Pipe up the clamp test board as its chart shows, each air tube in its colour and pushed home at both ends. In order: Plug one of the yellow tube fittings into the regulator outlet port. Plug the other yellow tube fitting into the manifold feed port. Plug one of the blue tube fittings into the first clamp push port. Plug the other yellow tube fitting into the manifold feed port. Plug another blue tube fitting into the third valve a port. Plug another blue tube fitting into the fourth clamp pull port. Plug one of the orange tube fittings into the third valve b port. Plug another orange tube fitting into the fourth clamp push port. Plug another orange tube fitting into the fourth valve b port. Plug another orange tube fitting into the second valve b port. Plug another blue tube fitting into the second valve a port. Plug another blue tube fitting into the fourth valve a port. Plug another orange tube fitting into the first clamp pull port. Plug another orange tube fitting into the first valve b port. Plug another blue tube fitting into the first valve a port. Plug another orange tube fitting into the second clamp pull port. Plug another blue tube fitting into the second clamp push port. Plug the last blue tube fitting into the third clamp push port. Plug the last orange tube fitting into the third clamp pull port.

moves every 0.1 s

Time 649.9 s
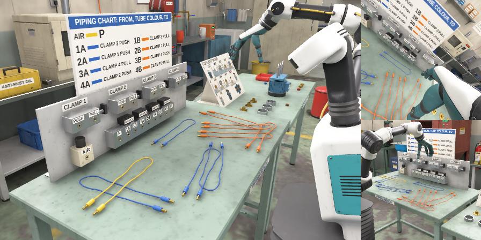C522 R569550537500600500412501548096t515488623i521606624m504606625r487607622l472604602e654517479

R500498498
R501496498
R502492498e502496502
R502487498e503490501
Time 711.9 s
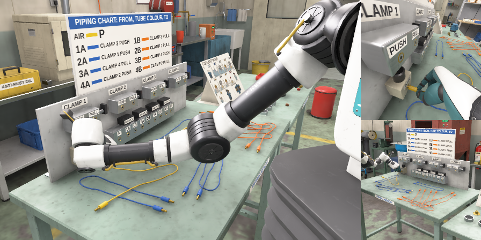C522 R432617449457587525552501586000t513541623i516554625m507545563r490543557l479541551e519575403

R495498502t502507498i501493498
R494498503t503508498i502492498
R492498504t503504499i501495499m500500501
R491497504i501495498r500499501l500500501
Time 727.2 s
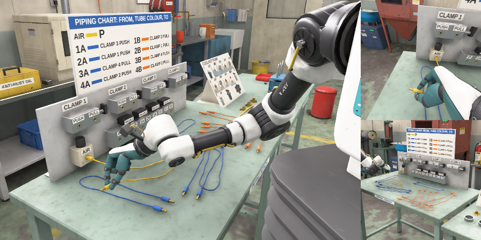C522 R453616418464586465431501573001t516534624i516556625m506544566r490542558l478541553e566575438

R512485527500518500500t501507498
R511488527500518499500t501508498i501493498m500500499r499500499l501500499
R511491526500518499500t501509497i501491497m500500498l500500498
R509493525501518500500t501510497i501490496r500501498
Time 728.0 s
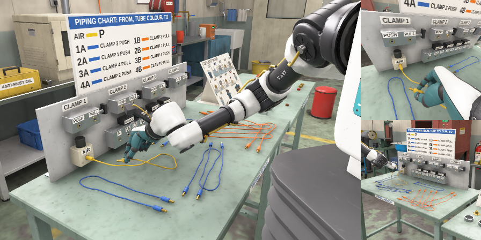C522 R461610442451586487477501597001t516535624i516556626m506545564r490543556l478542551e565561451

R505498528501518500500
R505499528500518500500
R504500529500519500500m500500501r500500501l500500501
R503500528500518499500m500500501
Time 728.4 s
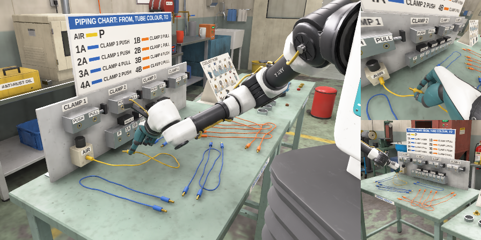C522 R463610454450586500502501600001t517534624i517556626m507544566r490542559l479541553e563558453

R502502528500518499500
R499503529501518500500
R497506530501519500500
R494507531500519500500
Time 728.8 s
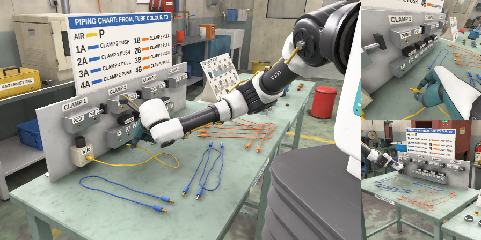C522 R463612466451587512525501597001t517534624i517556626m507544566r490542559l478541553e558563449

R491507530500517500500
R487508529501515500500t500507498i500494498
R485508524501511500500i501493497m500500499r500500499l500500499
R485505516501506500500t501509497i501491497m500500498r500501498
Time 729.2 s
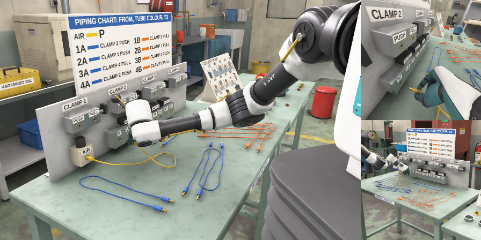C522 R458616480456587523548501588000t516535624i516556625m507544566r490542559l478541553e547570440

R489501509501503500500t501510497l500501498
R494498503t501511496i502490496m500501498r500501498
R499498500500500500500t500507498i501493498m500501498
Rt500504499i500496499m500500499
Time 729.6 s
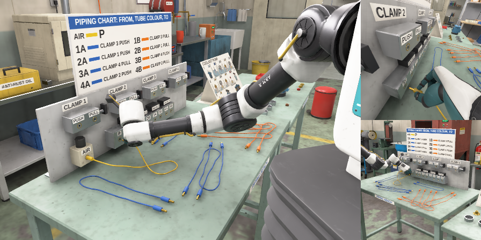C522 R455617482457587524550501587000t517535624i516555625m507545564r490543557l478542551e543571436

Rm500499501r500499501l501499501
Ri501496498m500499503r500499502l501499502
hold
R500497500
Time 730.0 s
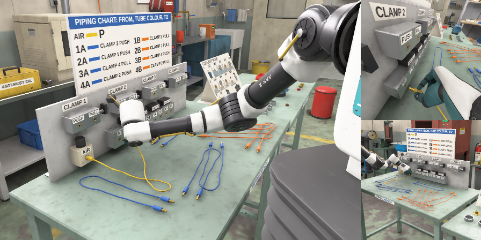C522 R455617482457587524550501587000t517534624i516556625m507544566r490542558l479541553e543571436

hold
R501497500
hold
R501498499
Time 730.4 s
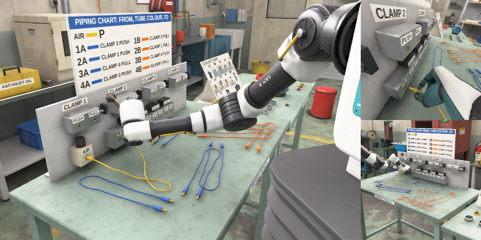C522 R455616483457587524550501587000t517534624i516556625m507544566r490542559l479541553e543570437

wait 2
R499498500500497500500
R498498501500495500500
R498498502500494500500
R499499503500495500500
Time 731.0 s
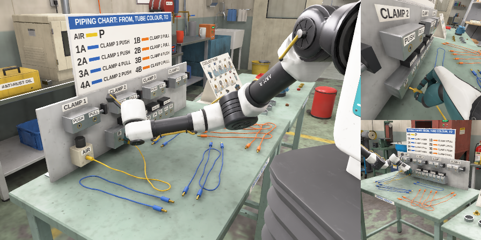C522 R454617483456587522545501589000t517534624i516556625m507544566r490542559l479541553e544570438

R498499503
R498498502
R497498501500499501500
R497498501
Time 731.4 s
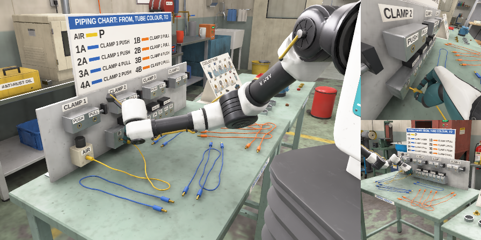C522 R453617484455587520542501591000t517534624i516556625m507544566r490542559l479541553e544569439

R498498501
R498498500
R498498500
R498498500
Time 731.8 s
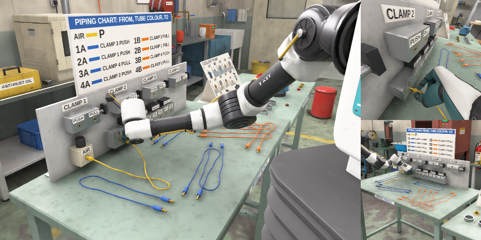C522 R452617485454587520542501591000t517535624i516556625m507544566r490542559l479541553e543569438

R498498500
R499498500t499503499i500497499r500500501l500500501
Rt499503499i500497499r499500500l500500501
Rt498501501i499501502m500499508r500498507l500498506
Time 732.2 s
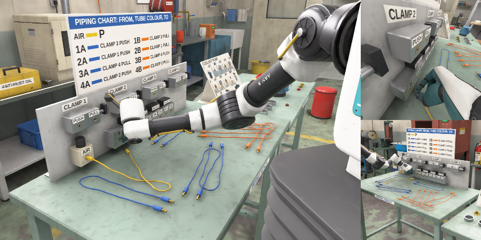C522 R451617485454587520542501591000t516539623i517552624m507544566r490542559l479541554e542569437

Rt499501501
Rt499502501i500499501
Rt500504501
R501498499501502500500t500488500i499513499
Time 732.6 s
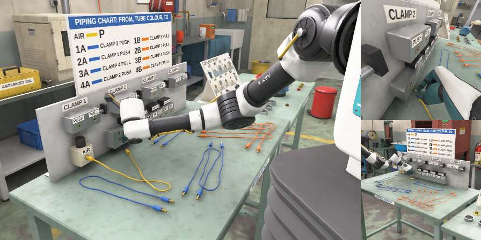C522 R451617485454587520542501591000t515540625i516553626m507543574r490540566l479539559e542569437

R502499498502504502500t500487500i498515500
R503500496502506504500i499513500
R505501495503509505500
R505501496503511505500
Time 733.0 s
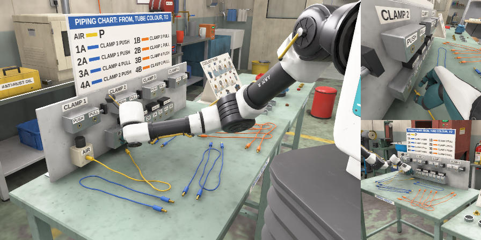C522 R452617485453584526550501587013t515527625i515567626m507543574r490540566l479539559e541571435

R504503496503512505500
R503503496503512505500
R502504496504512504500
R502504497504512504500
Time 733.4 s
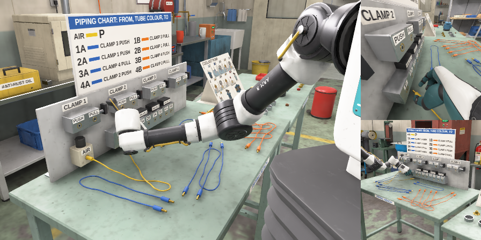C522 R453619484453579538564501577013t515527625i515567626m507543574r490540566l479539559e538574429

R502505497503513503500
R501505497503512503500
R500505497502510502500
R501504497502509501500
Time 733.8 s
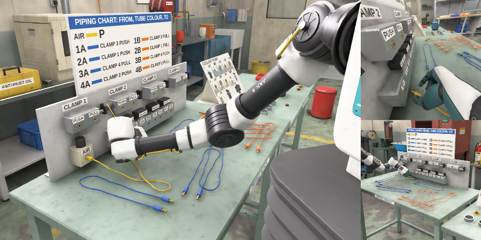C522 R453622484457576549575501566013t515527625i515567626m507543574r490540566l479539559e531575422

R501502498502507501500
R501502498501505501500
hold
hold
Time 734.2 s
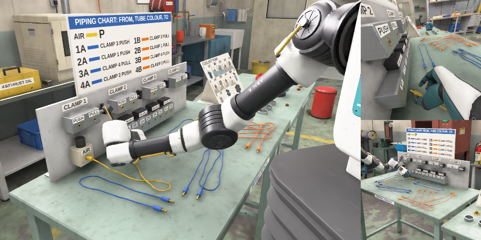C522 R453623483460575553580500560013t515527625i515567626m507543574r490540566l479539559e527574418

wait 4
R502498499
hold
hold
hold
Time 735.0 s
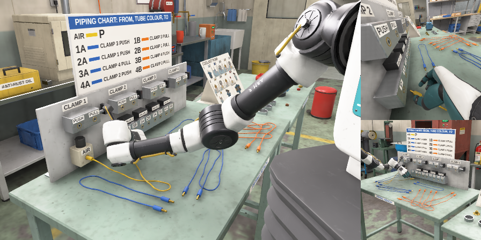C522 R453623483460575553580500560013t515527625i515567626m507543574r490540566l479539559e527574418

R500500501500502500500
R499503501500504500500
R498505501500505500500
R498506501500504500500
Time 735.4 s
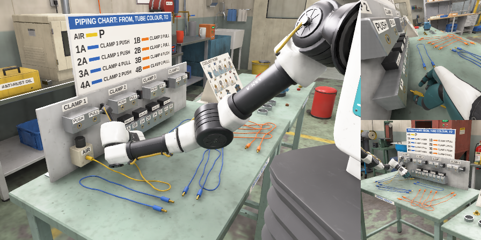C522 R453625484462575555583500556013t515527625i515567626m507543574r490540566l479539559e522572416

R499506500
R501506499
R502505499
R502504499
